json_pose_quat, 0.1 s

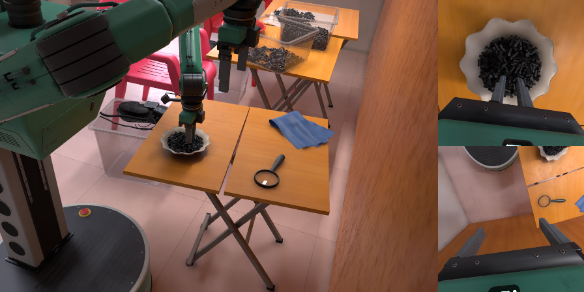R 529 87 1077, 0 0 -100, 0 100 0, 110. L 305 372 664, -1 0 -100, -5 100 0, 22. Camera 761 -674 1453, -26 77 -58, 93 36 6
{"right": {"position": [0.529, 0.087, 1.077], "rotation": [0.001, -0.001, -1.000, 0.001], "gripper": 0.110}, "left": {"position": [0.305, 0.372, 0.664], "rotation": [0.003, 0.024, -1.000, 0.001], "gripper": 0.022}}

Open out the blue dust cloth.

{"right": {"rotation": [0.000, -0.001, -1.000, 0.000]}, "left": {"position": [0.307, 0.376, 0.666], "rotation": [0.000, 0.039, -0.999, -0.003]}}
